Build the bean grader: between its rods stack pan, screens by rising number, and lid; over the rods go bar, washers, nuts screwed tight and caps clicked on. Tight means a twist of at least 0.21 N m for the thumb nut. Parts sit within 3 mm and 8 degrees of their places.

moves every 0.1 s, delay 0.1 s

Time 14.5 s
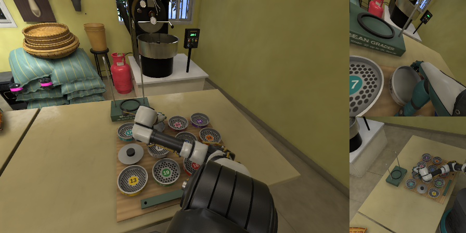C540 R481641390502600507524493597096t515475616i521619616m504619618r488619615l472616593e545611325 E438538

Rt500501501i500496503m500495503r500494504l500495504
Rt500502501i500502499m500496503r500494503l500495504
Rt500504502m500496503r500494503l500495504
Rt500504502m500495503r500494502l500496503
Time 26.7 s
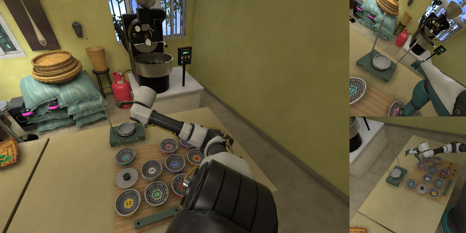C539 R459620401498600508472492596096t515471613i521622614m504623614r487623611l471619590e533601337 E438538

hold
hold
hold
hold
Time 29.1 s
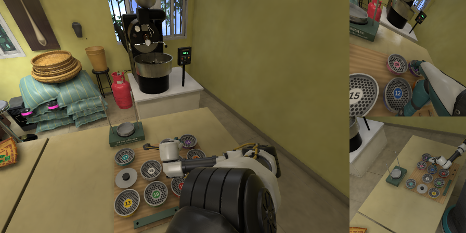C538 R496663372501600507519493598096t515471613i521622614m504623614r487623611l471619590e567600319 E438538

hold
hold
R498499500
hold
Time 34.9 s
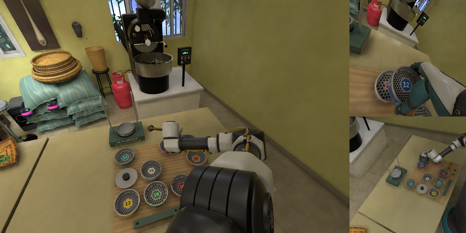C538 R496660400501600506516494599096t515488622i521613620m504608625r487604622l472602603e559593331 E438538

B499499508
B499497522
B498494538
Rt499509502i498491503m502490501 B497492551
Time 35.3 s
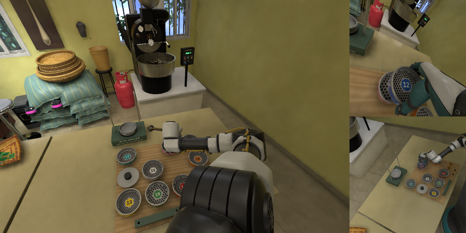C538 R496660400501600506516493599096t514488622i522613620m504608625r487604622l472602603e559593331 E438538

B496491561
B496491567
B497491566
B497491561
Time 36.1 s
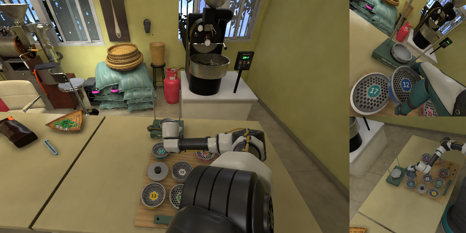C539 R496660399501600506516494599096t515487622i521613620m504608625r487604622l472602603e560593330 E438538

hold
Rt500509502m501490502r500497501
hold
hold
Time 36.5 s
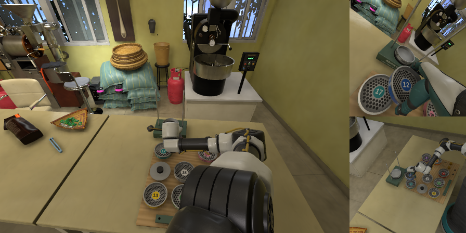C538 R496660400501600506516493599096t515487622i521613620m504608625r487604622l472602603e559593331 E438538

hold
hold
hold
R498496507500499500500
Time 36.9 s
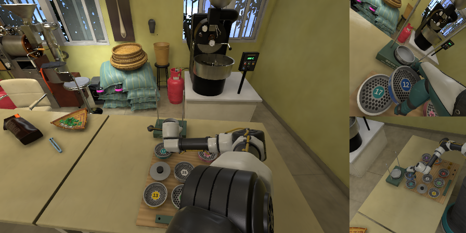C538 R496660400501600506516494599096t516487622i521613620m504608625r487603622l472602603e559593330 E438538

R496493516
R494491528500498500500
R492489538500497500500t497509502i499492503r501498501
R489488545501496500500
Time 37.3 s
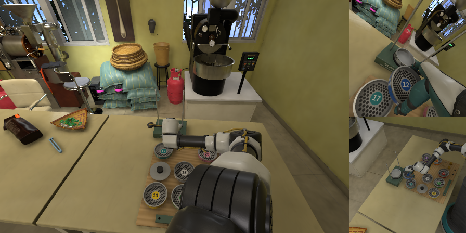C538 R495658406501600506514494599096t516487622i521612620m504608625r487603622l472602603e556595332 E438538

R488488547501497500500
R492489547501498499500
R498491548
R502495545501499500500
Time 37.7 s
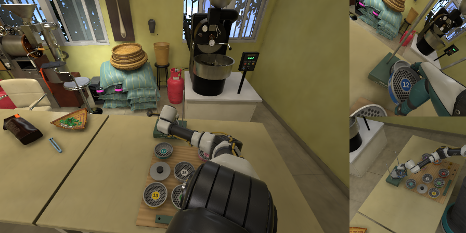C539 R491655425501600506510494599096t515487622i521613620m504608625r487603623l472602603e541603333 E438538

R504501538
R503507523
R502511510
R501508501
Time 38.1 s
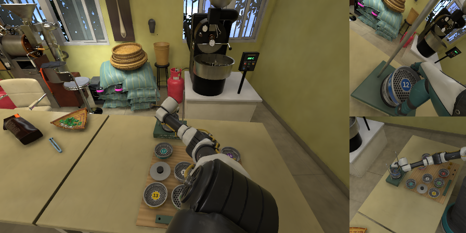C539 R492655440501600506509494599096t515487622i521613620m504608625r487603623l472602603e523604337 E438538

hold
hold
hold
hold
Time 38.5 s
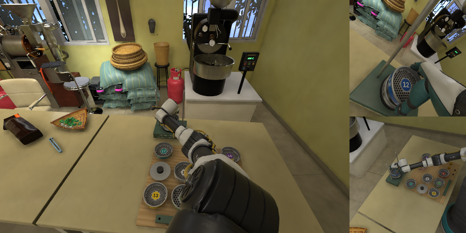C539 R492658441501600506509493599096t515487622i521613620m504608625r487603623l472602603e520604337 E438538

hold
hold
R501497498
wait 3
R500502498501500499500
R499507498t499509502m500489501r501498500
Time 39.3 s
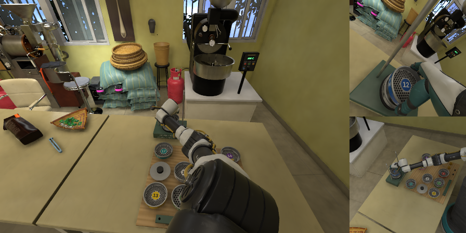C539 R493658441501600507509493599096t515487622i521613620m504608625r487603623l472602603e521604337 E438538

R498510497
R499509497
R500507498
R500506498
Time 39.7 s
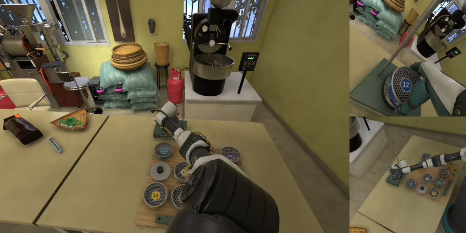C539 R492662441502600507509493599096t515487622i521613620m504608625r487603622l472602603e518605337 E438538

hold
R501499497
hold
hold
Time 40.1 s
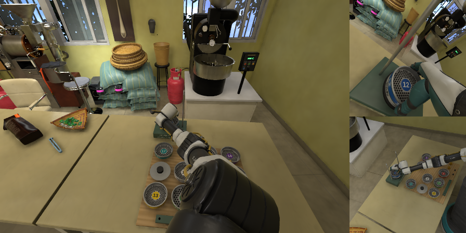C539 R492664441502600507509493599096t515487622i521613620m504608625r487603622l472602603e516606336 E438538

hold
Rt499504501i499496501m500495501r500499500
R500498498t500499500i500500501m500500501r499500500
Rt500498499i500502499m500502499r500502500l500502499
R500497498t500496497i500503497m500504497r500504499l500505497
R500489498t499493496i500508493m500511492r501516491l500510493
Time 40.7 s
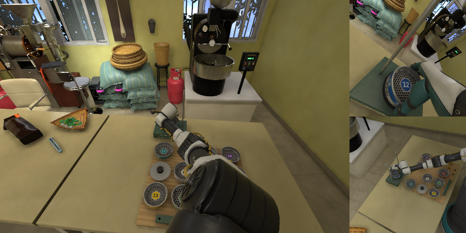C538 R492664441502600507509493599096t516485621i521615620m504610625r487605622l472603602e517606337 E438538

R500478497t499486492i500511491m500514489r501514491l500510493
R497471488500498500500t499489495i500507495m500510492l500510492
R494470476500495500500t498494496i500501499r500507495l500507494
R490477462500492500500t500498498l500505496
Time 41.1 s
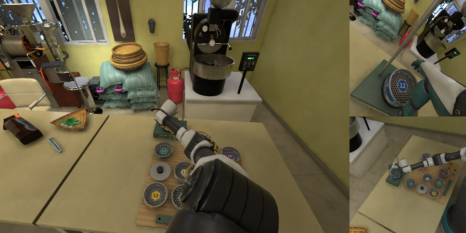C539 R492657438502600508507492599096t515472615i521624612m503623615r488619613l472615594e523605336 E438538

R487485451500490500500i500498501
R486494444499488500500i500499501
R486499441499487500500l500501499
R487503442499486500500
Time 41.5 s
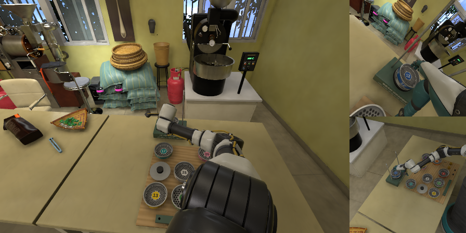C538 R487652420501600509493491599096t515471613i521623613m503623614r487623611l472618592e544601334 E438538

R488505442499486500500
R490509443498485500500
R492514442498484501500
R493516443498484501500
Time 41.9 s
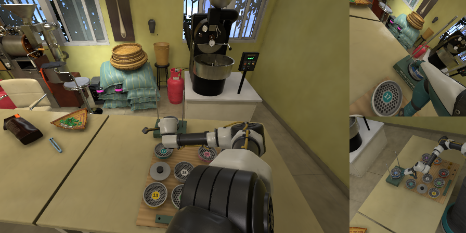C538 R482655397500600508474492596096t515471613i521622613m503623614r487623611l471619590e559588334 E438538

R493515444499484500500
R493512444499483500500
R495510444499483500500
R495509443499483500500
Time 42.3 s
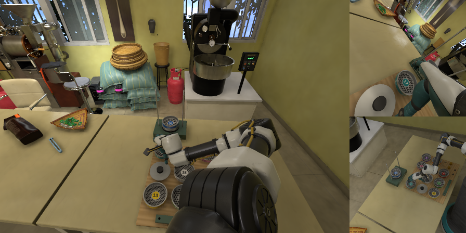C538 R480661375498600507453492588096t515471613i521622613m503623614r487623611l471619590e565583332 E438538

R495508442499483500500
R495505441499483500500
R495503441499483500500
R494503443499484500500
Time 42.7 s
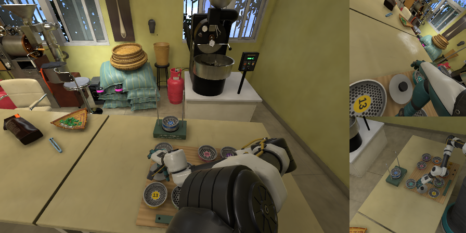C538 R479664352496600506434493575096t515471613i521622613m503623614r487623611l471619590e572592320 E438538

R494503446500484500500
R495502455500487500500
R496501467499490500500
R497501481499494500500
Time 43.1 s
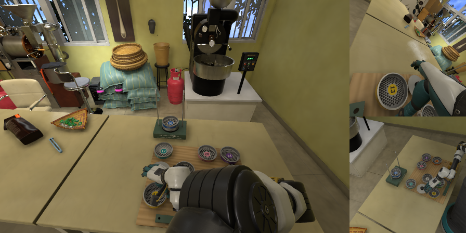C538 R478665332495600506421493561096t515471613i521622613m503623614r487623611l471619590e576607295 E438538

R497501492
R498500498
hold
hold
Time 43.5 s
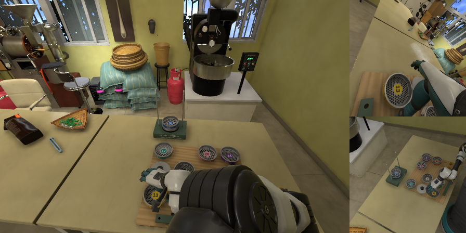C538 R477665329495600505419493558096t515471613i521622613m503623614r487623611l471619590e576610289 E438538

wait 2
R497500499
hold
R497500500
hold
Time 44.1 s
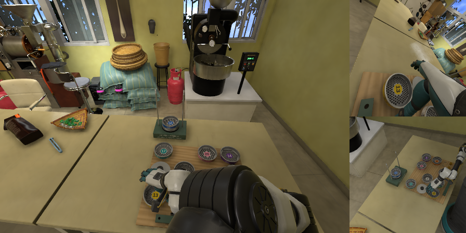C538 R477665329495600505419493558096t515471613i521622613m503623614r487623611l471619590e575610288 E438538

hold
hold
R499507499
R500514500
R501519501
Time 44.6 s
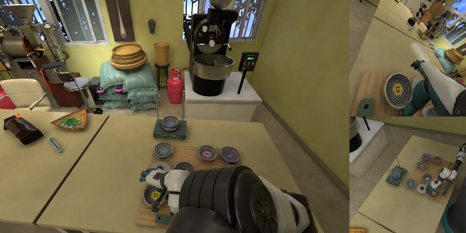C538 R477666329495600505419493558096t515471613i521622613m503623614r487623611l471619590e575611287 E438538

R500520501
R500521500
R499520499
R498517499
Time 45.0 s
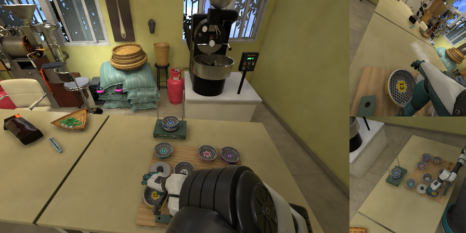C538 R478675330495600505419493558096t515471613i521622613m503623614r487623611l471619590e572615282 E438538

R498514500
R499509500
hold
hold
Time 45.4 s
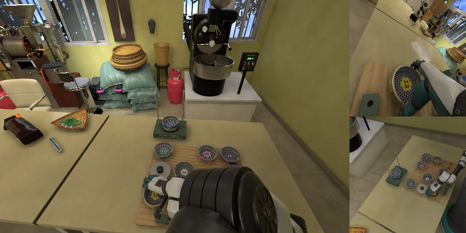C538 R478681330495600505419493558096t515471613i521622613m503623614r487623611l471619590e570618278 E438538

hold
hold
Rt500504503i500494504m501495504r500496504l501495505
Rt500505503
Rm500495504r500495504l500495505
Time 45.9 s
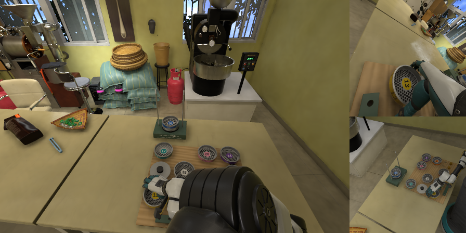C538 R478681330495600505419493558096t515473614i521620615m504621616r487622613l472617592e570618278 E438538

Ri500495503m500494503r500494504l500495504
Rt500501501i500501500m500494504r500493504l500495504
Rt500501501m500495503r500494504l500495504
Rt500503502m500496503r500494503l500496503
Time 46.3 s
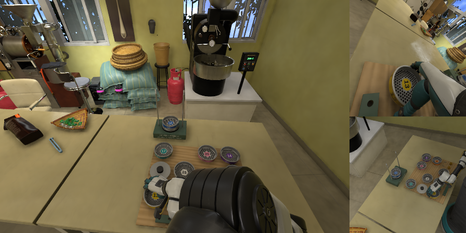C538 R478681330495600505419493558096t515476617i521616618m504615620r488615617l472611597e570618278 E438538

Rt500504502m500495503r500494503l500495503
Rt500505503m500495503r500494502l500493504
Rt500504502m500499500r500495502l500495503
Rt500505503m500501499r500496501l500498501
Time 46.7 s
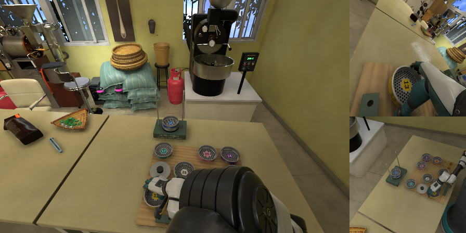C538 R478681330495600505419493558096t515481619i521618617m504609624r488607621l472604602e570618278 E438538

Rt500505503r500494500
Rt500506501i500495502m500496501r500502500l500502499
Rt500508502i500494503
Rt500511503i500492504m500492503r500500501l500501500
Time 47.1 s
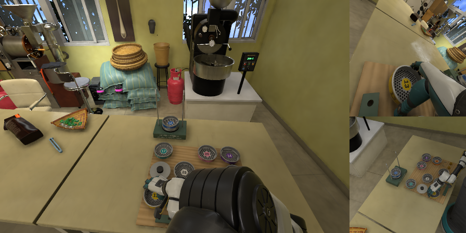C538 R478681330495600504419493558096t515484621i521616618m504611623r487606621l472604602e570618278 E438538

Rm500493502
Rt500510503i500495502m500493502
Rt500511503
Rt500512503i500494502m500492501r500499500
Rt499513503
R498495499
R498485500
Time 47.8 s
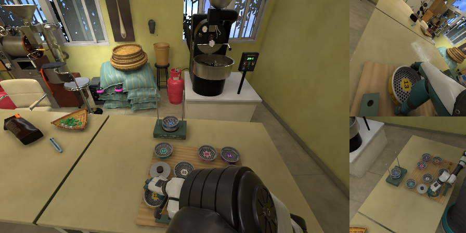C538 R478681330495600505419493558096t515487622i521613619m504609624r487605622l472604602e570618278 E438538

R498472502i500493503m500490502r500498500
R499459505500502500500
R499459517500506500500
R499471535500512500500
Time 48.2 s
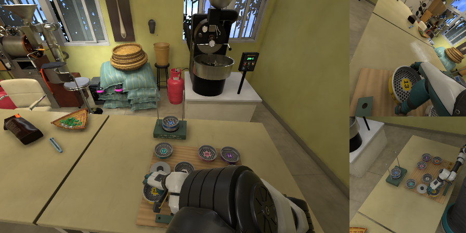C538 R478669331495600505420493559096t515488622i521614619m504610624r487605622l472604602e574612286 E438538

R499484549500517500500
R499490555500519499500
R499490555500520500500
R500490554501520500500
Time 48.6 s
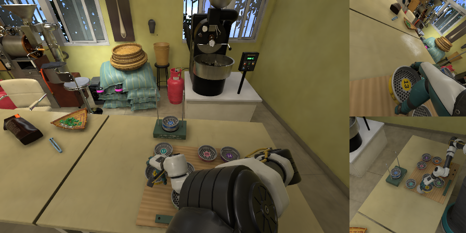C538 R478663350496600505435494576096t515488622i521614619m504610625r487605621l472604602e574596313 E438538

R502491553501519500500
R503491554501519500500
R503490555500519500500
R504490555500519499500
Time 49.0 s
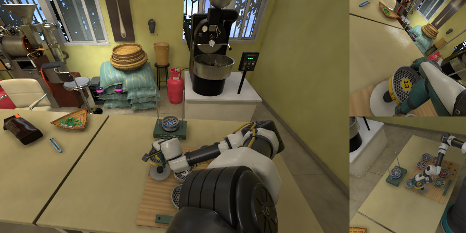C538 R480660372497600506457493590096t515488622i521614619m504610625r487605621l472604602e567584330 E438538

R505489554501519499500
R507489553501519500500
R509488553501519500500
R510488554501518500500
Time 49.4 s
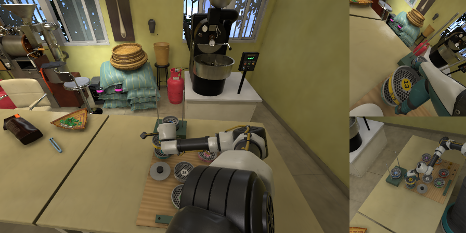C538 R482656395499600506483494598096t515488622i521614619m504610625r487605621l472604602e560591332 E438538

R511488552501518499500t498510502i499492503m501490501r501497501
R512488551501518499500
R512488551501518499500
R512488552501517500500
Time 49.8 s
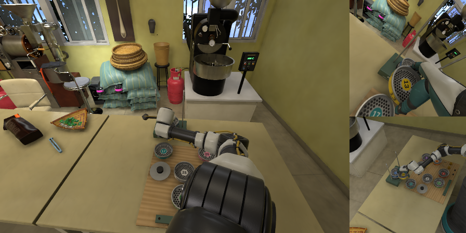C538 R487651416501600506508494599096t515488622i521614619m504610624r487605622l472604602e548600333 E438538

R510492550500512500500
R507497547501506499500
R504504537501502499500
R501510521r501496501
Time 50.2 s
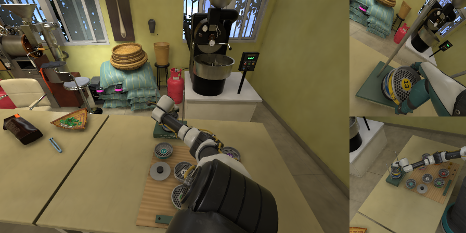C539 R492649436502600506522494597096t515488622i521614619m504610624r487605622l472604603e527604337 E438538

R500511508
R499507501
hold
hold
